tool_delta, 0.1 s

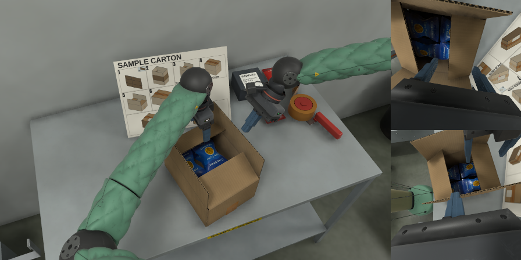R 169 840 646, -46 84 -28, -52 0 86, 0. L 27 880 675, 7 100 4, -45 0 89, 83. Base. Camera 1110, 1 80 60, 100 -2 0

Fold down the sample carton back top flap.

R489532507499514501501 L510476504500495501508 B500500500
